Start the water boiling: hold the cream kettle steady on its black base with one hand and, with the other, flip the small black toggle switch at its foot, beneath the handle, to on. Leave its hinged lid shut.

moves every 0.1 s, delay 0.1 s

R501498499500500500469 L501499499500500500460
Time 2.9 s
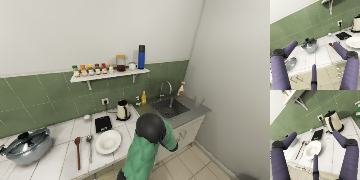C528 R513641374427507568568498573102e516566302 L378614258461510592591487540102e464566158

R500499500 L504500503499500499460
R498500503498501499500 L510503511498501499460
R496501507497502498500 L518506522497501497500
R494502510495503496500 L525510532495502496460
R492503513494504495500 L531513540494503495460
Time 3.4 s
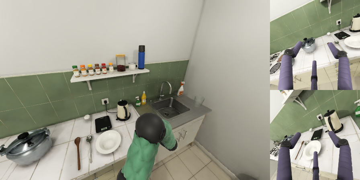C528 R512642376429511569569499572070e515565301 L383617264463514592591486539059e463566158

R492504515493504495500 L535516546493503494460
R491505516493504495500 L538517549492503494460
R491505516492504494500 L540519551492503494500
R491504516492505494500 L541518552492504494500
R490504516492505494500 L541519553492504493500
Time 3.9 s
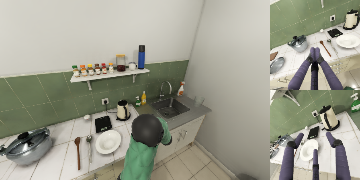C528 R508644382433522571573500568071e512564298 L395623283467526591591483537002e460567162

R490505516492505494500 L540519553492504493500
R490505516493505494500 L540519553492504493500
R491504517493505494500 L540518553492504493500
R491504516493505494500 L541519553492504493500e496515541
R490505516492505494500 L540519553492504493500e498518544
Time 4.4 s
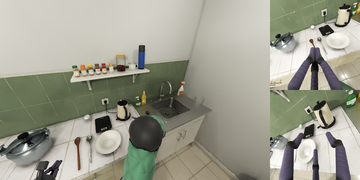C528 R503648390441536572578501563071e511562293 L413632307476541588591477535002e454571179

R490505516492505494500 L540519553492503494500
R490504516492504494500 L538519553494503494500
R490505516492504494500 L537518553497502495500
R490505517493505495500 L537518554500502495500
R490505518495505496500 L537518554503501495500
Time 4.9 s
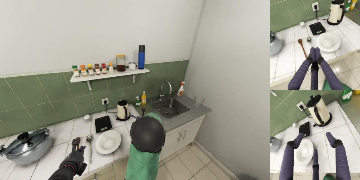C528 R499650397450549571582501557071e512561292 L428641330483549585590473533002e454578198

R488505519497506497500 L537517554504501495500
R487505521499506499500 L536518554505501496500
R486505523501506500500 L535518554505501496500
R486506524501506500500 L534518554505501496500
R485506524502506500500 L533518555505501496500
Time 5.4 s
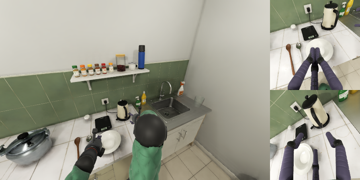C528 R493653407457552574586501550071e514563297 L443649353487546588589466531002e459595217

R485506524502506500500 L533518556505501496500
R485506523502507501500 L532518556505501496500
R486506524502507501500 L530519557505501496500
R486506522502506500500 L527518556505501496500
R486505521502506500500 L524518553505501496500
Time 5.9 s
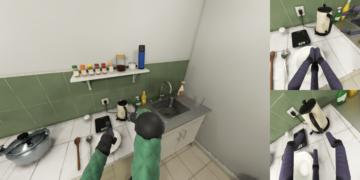C528 R486657417463550579591500542071e515567304 L455657377491542590587459528002e464610237

R488504519502505500500 L520516549505501497500
R490503517502505501500 L515514543504501497500
R492502513 L509512535
R493501510501503500500 L505509527503500498500
R496500506 L502505518
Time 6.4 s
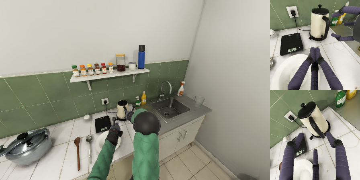C528 R482659424468548582593500536071e513571309 L461664394494539592585455525002e467621252

R498499502 L500501509502500499500
hold
hold
hold
hold
hold
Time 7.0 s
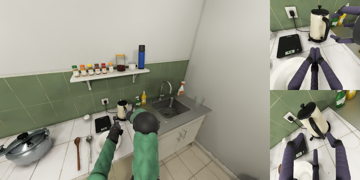C528 R481659425469548582593499536071e513572310 L461665397494538592585453525002e467623255

L501498498
R501497497 L501497497
R501496497
hold
hold
L501498498
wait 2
R501500498 L501499498
R501505498e500508504 L501505498e500507502
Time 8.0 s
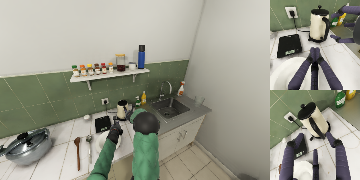C528 R481659425469548582593499536071e513572309 L461665397494538592585453525002e467623255

R501514499e500517504 L501514498e500516503
R500524499e500527504 L501525498e500526502
R500530499e499532504 L501530499e500533502
R500532498e499533505 L501532498e500535502
R501531498e499532505 L500531498e500534502
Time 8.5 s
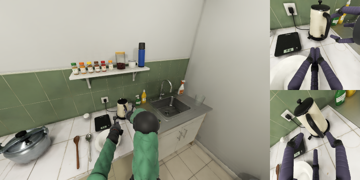C528 R481660425469548582593499536071e513573310 L461665397494538592585453525002e467625255

R501526498e500529504 L500527498e500530502
R501522499e500527502 L500522498e500526502
R501516499e500524499 L501516498e500520502
hold
hold
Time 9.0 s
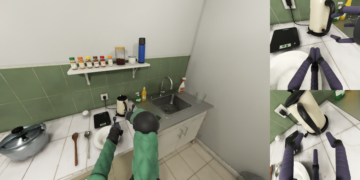C528 R481660425469548582593499536071e513572310 L461666397494538592585454525002e467624254

hold
R500499498
hold
hold
R497504509
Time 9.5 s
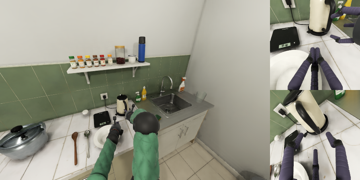C528 R481659425469548582593499536071e513572309 L461665397494538592585454525002e467623255

R493511520
R488519532
R486523538500500501500
R486522537
R488518533501500501485
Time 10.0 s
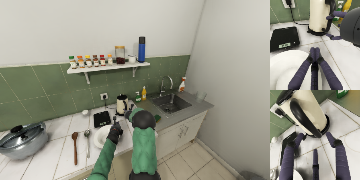C528 R478665434469548582593500536071e511578319 L461665397494538592585454525002e467623255

R491513525501500500500 L501498498
R494509518
R496504510
hold
R500499500
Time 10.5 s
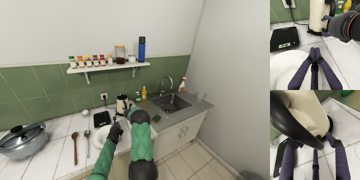C528 R474671445469548582593500536066e509585329 L461665397494538592585453525002e467623254

R501498499500500500460
R501498498500500500460
R501498499500500500460
R500498498500500500465
hold
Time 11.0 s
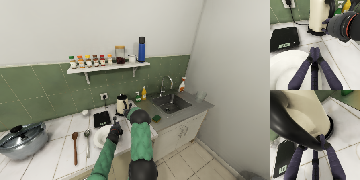C528 R474671445468548582593501536033e509585329 L461665397494538592585453525002e467623254

hold
hold
hold
R502498496 L501499501
R503498493 L503500503
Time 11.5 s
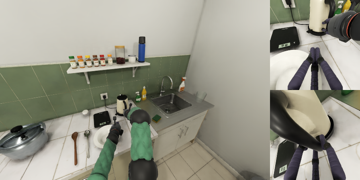C528 R473671445468548582593501536033e509585329 L461665397494538592585454525002e467623254

R505498488 L505502506
R507498484 L506502507
R508498479 L506502507
R509499477 L506500507
R509500477 L506501507
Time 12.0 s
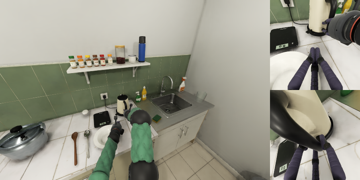C528 R475671441468546583593500536033e510583325 L463666400494538592585454525002e468625257

R509502477 L506502508
R509503478 L506503509
R509504481 L506504509
R507504482 L506504509
R507503482 L506503509
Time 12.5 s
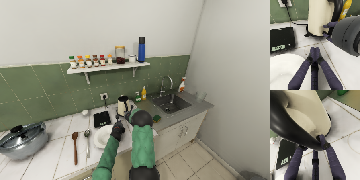C528 R478670435468546583593500536033e511581322 L465668405494538592585453525002e469628263

R507503481 L506502509
R507503481 L506503508
R507503481 L505504508
R507502481 L505503508
R508502484498498499500 L505503509
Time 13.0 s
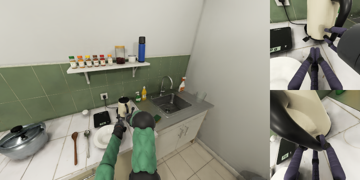C528 R480670429468545583593500536033e512579318 L467670409494538592585454525002e470631266

R509501487498496499500 L505503509
R510501494498492498500 L505504509
R512500501498489498500 L505504508
R514500506498486498500 L505503508
R515500509498484498500 L504504508
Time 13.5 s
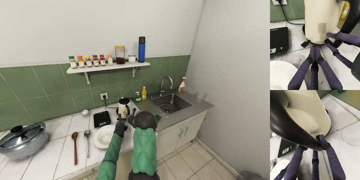C528 R484671426460546579589500545033e514577319 L469672414494538592585453525002e471634271

R516500510499483499500 L504504509
R516500511499483499500 L504505509
R516500512500483499500 L503505509
R515500513500483499500 L503505509
R514500513500484499500 L502504507
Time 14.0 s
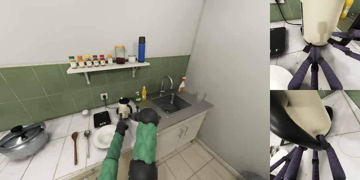C528 R489671429442547566575500566033e518580326 L470675418494538592585454525002e472637275

R512500512499485499500 L502504505
R510500510499489499500 L501502503
R507501508499492500500 L501502502
R505501505500496500500
hold
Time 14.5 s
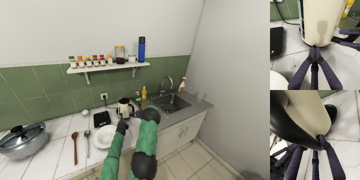C528 R493671434428547551557500582033e523588336 L470677421494538592585453525002e472641278

hold
hold
hold
hold
hold
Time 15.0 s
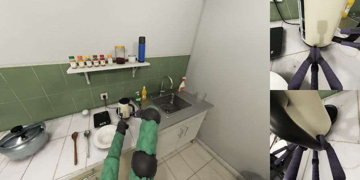C528 R494671434427547550556499583033e523588336 L471677421494538592585453524002e473641278

L501498497
hold
hold
L501498497
hold
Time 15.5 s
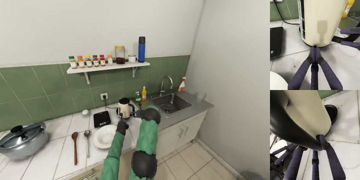C528 R494671434427547550556499583033e523588336 L471677421494538592585453525002e473641278

hold
hold
hold
L499500498
L498502498
L498504499
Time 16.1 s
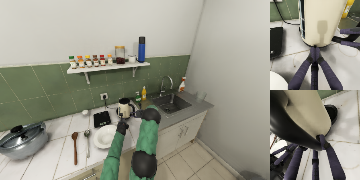C528 R494671434427547550556499583033e523588336 L470677421494538592585454525002e472641278

L498505499
L498505499
L499505498
L499506497
L500507497
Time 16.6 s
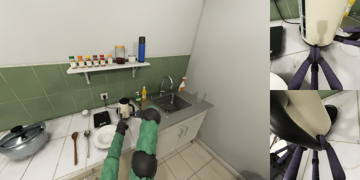C528 R494671434427547550556499583033e523588336 L470679422494537593585453524002e472643278

L500505498
L500502498
hold
L501501497
hold
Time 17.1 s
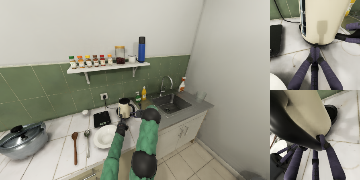C528 R494671435427547550556499583033e523588336 L469681422494537593585453524002e472645279

hold
hold
L500492493
L499484489
L497475482
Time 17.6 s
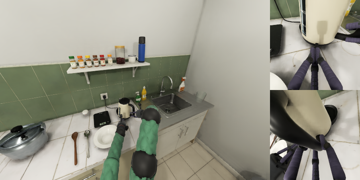C528 R494671434427547550556499583033e523588336 L469680420494538592585454524002e472643277

L495470476
L492472469
L489473463
L488476459
L487480458
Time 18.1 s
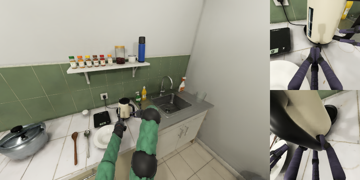C528 R494671435427547550556499583033e523588336 L465669409494537593585453524002e469630266

L488484461
L489489468
L493492477
hold
L499497494
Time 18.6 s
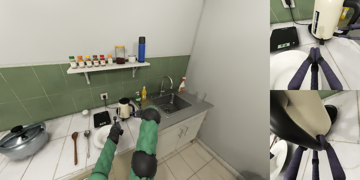C528 R494671435427547550557499582033e523588336 L462665397494537593585453524002e467624255

hold
hold
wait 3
L501498500
hold
hold
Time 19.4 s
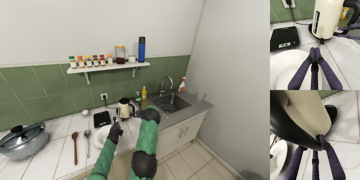C528 R494671435427547550557499582033e523588336 L461665397494538592585453525002e467623255

hold
hold
R502500504
R503500509
R504500515
R505501519
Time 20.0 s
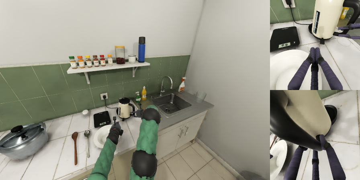C528 R494671437427547550556500583033e523589338 L461665397494537593585453524002e467623255

R505501521499503499500
R505501522
R504501523
R502502524
R501502524
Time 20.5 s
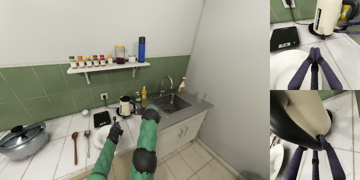C528 R496670446428548550557500582033e524594343 L461665397494537593585453524002e466623255

R499503523
R497503523
R495503523501502500500
R493503523
R491504522
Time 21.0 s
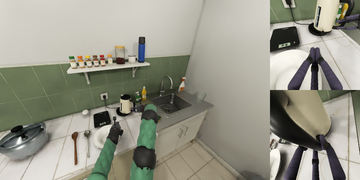C528 R495670455428549550558501582033e523600348 L461665397494537593585453524002e466623255

R489504521502502500500
R487504520
R484503518
R482503516
R480503513
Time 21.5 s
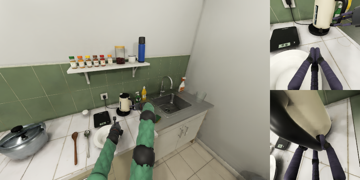C528 R490670463430549552559498581033e521605351 L461665397494538592585454525002e466623255

R479502510
R481501506498501502500
R484500503
R489500500498500502500
hold
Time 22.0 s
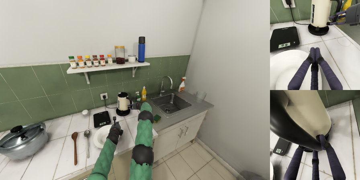C528 R485670466431549554561498580033e519606352 L461665397494537593585454524002e466623255

L500499499
hold
R493500499
hold
R500498499500500500500
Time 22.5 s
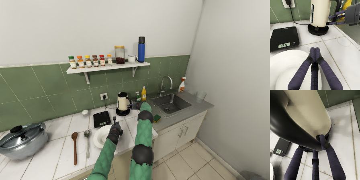C528 R484670466431549554561498579033e518606352 L461665397494538592585454525002e466623255

hold
hold
R499498499
R500498498 L501498498
hold
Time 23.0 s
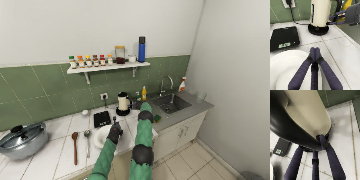C528 R485670466431549554561498579033e519606352 L461665397494538592585453524002e466623254

hold
hold
R501498499500500500533
hold
hold
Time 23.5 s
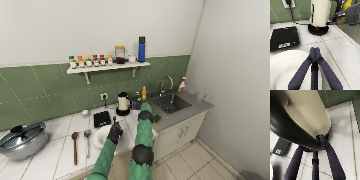C528 R485670466431548554561497579034e519606352 L461665397494538592585453524002e467623254

hold
hold
R500497498 L501498498
hold
hold
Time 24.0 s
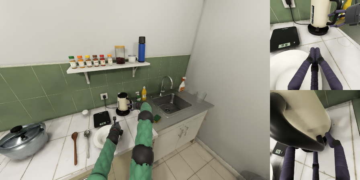C528 R485670466432549554561498579066e519606352 L461665397494538592585453524002e467623254

hold
hold
R501497497500500501500
R503494492499498502500
R508489485
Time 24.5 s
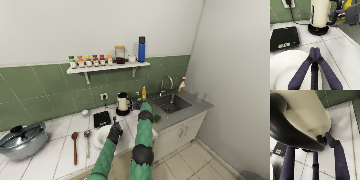C528 R485670465431548554561498579066e519606351 L461665397494538592585453525002e467623254

R516483476499499500500
R521478468500501496460
R519478460500504490460
R509482457501506484460
R491492460501508479460
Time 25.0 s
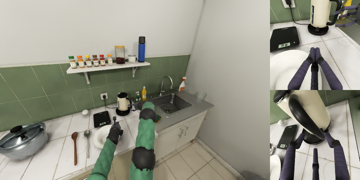C528 R492663453436553556563494578053e520591340 L461665397494538592585454525002e466623254

R475503468500509477460
R464514482500509477465
R461518494500508478500
R465517504501507481500
R471513510502506485500 L501498499
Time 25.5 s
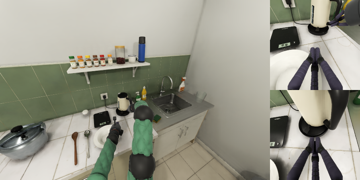C528 R481667446461568561566475570002e513581333 L461665397494538592585453525002e467623255

R477511512502504490500
R481509512
R487506509
R493503505
hold
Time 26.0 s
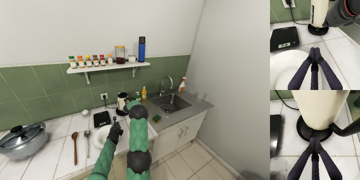C528 R472672451471571564566466567002e507584337 L462665397494538592585454525002e467623254

hold
hold
R500504504
R499510510501501500500
R499517515501501499500
R498522515501502499500
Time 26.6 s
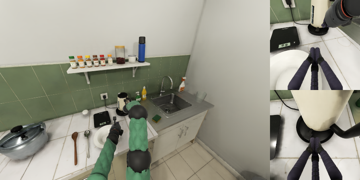C528 R471674453471571564566466567002e506586339 L461665397494538592585453525002e467623255

R499522512
R499521508
R500516504
R500512501
R501507496
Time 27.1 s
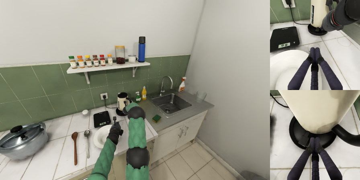C528 R471683458473571565567465565002e504593345 L462665397494538592585453525002e467623254

R503503493
R505499489
R506499485
R507499482
R508499480
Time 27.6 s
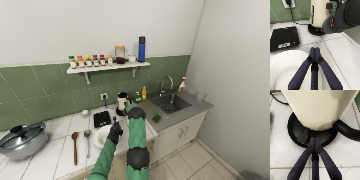C528 R472686455473571566567465565002e505592343 L462665397494538592585453525002e467623254

R508499478
R509501476
R510503473
R510503474
R509503474
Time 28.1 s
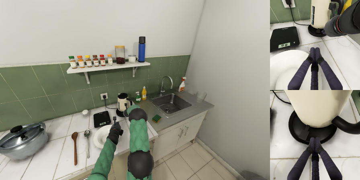C528 R474684448473570567567464565002e507590336 L462665397494538592585453524002e467623254

R509503475
R509503475
R509504475
R508504476
R507504477
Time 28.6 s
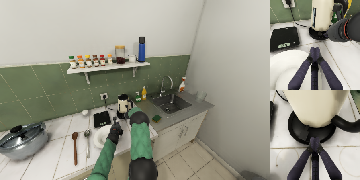C528 R478684440473570567567464565002e508590329 L462665397494538592585453525002e467623254

R506504480
R506504483
R504504487
hold
hold
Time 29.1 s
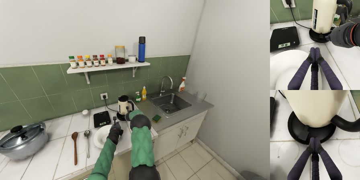C528 R479684435473569567567464565002e509590325 L462665397494538592585453525002e467623254

R502504493
hold
hold
R502494494499500500500
R503483494500500500500
